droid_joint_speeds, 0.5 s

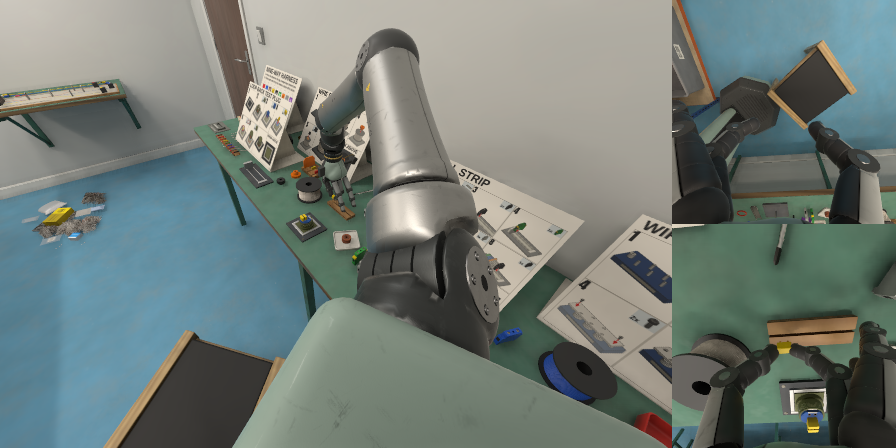R joints -42 127 -18 72 -30 42 -48, 431 -714 50, 0 0 -100, -90 43 0, 10, tips 0 -15 144, 23 88 141, 0 13 146, -23 86 142. L joints 138 30 -123 119 -66 33 -41, 454 149 214, 0 0 -100, 82 -57 0, 57, tips 0 38 145, 23 -102 130, 0 -36 146, -23 -99 133. Torso joints 656. Base. Head -63 43. Camera 92 -76 588, 33 -64 -69, -89 -46 0

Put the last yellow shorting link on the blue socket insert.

[0.33, 0.19, 0.08, 0.56, -0.20, -0.20, 0.26, 1.00, 0.000, 0.000, 0.000, 0.000, -0.014, 0.007, 0.000, 0.000, 0.000, 0.000, -0.008, 0.004, 0.00, 0.00, 0.00, 0.00, 0.00, 0.00, 0.00, 0.55, 0.000, 0.000, 0.000, 0.000, 0.000, 0.000, 0.000, 0.000, 0.000, 0.000, 0.000, 0.000, 0.000, 0.000, 0.000, 0.000, 0.00, 0.00]
